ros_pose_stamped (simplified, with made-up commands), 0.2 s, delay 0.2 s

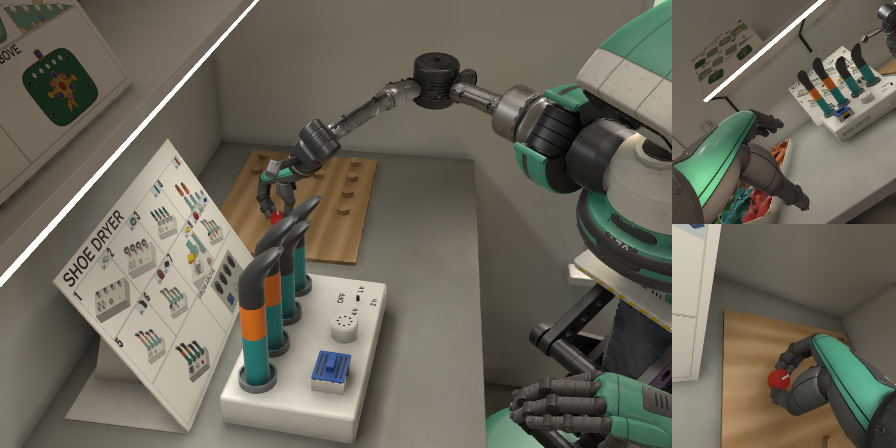R 523 -522 59, 0 0 -100, 29 -96 0, 24, tips 15 27 124, 24 66 125, 7 66 125, -10 41 57, -22 41 51. L 553 245 201, 41 -46 -79, -52 59 -62, 96, tips 15 12 123, 21 -106 124, 4 -106 125, -13 -107 122, -28 -104 102. Base. Camera 1035 565 806, -43 -72 -54, -86 51 1
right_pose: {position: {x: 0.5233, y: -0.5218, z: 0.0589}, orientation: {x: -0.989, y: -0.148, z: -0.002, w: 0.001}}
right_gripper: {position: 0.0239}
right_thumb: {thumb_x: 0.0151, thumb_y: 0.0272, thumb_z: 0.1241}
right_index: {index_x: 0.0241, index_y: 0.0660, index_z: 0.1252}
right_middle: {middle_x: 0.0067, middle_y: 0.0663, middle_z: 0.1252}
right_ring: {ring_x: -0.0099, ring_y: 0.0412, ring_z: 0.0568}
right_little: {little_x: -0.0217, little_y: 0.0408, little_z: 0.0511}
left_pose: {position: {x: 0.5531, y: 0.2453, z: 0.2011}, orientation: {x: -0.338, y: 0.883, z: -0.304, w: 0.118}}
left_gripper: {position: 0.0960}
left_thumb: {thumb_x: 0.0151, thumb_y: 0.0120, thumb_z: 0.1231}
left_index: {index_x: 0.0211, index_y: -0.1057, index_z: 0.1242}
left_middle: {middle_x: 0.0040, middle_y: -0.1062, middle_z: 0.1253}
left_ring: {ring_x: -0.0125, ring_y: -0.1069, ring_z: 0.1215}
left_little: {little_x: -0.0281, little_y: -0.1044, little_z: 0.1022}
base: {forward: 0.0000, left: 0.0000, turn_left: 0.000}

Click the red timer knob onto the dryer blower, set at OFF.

right_pose: {position: {x: 0.5079, y: -0.4853, z: 0.1005}, orientation: {x: -0.973, y: -0.230, z: 0.000, w: -0.003}}
right_gripper: {position: 0.0093}
right_thumb: {thumb_x: 0.0172, thumb_y: 0.0483, thumb_z: 0.1179}
right_index: {index_x: 0.0227, index_y: 0.0551, index_z: 0.1223}
right_middle: {middle_x: 0.0059, middle_y: 0.0561, middle_z: 0.1218}
right_ring: {ring_x: -0.0098, ring_y: 0.0428, ring_z: 0.0553}
right_little: {little_x: -0.0213, little_y: 0.0408, little_z: 0.0509}
left_pose: {position: {x: 0.5531, y: 0.2455, z: 0.2011}, orientation: {x: -0.338, y: 0.883, z: -0.304, w: 0.118}}
base: {forward: 0.0000, left: -0.0001, turn_left: 0.000}
